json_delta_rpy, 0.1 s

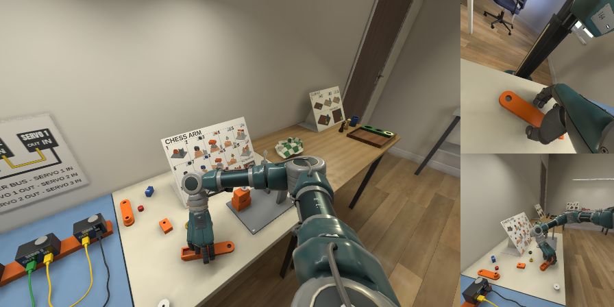R 391 -231 802, 0 0 -100, -84 54 0, 47, tips 15 15 124, 24 77 126, 6 77 125, -10 41 66, -21 39 60. Base. Head -44 33. Camera 117 -67 1369, 60 -58 -54, -70 -72 0

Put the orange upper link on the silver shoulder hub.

{"arm": {"position": {"x": -0.3, "y": -0.4, "z": -1.7}, "grip": 0.40, "thumb": {"thumb_x": 0.0, "thumb_y": 1.1, "thumb_z": 0.0}, "index": {"index_x": 0.0, "index_y": -1.4, "index_z": 0.0}, "middle": {"middle_x": -0.2, "middle_y": -1.5, "middle_z": 0.0}}}
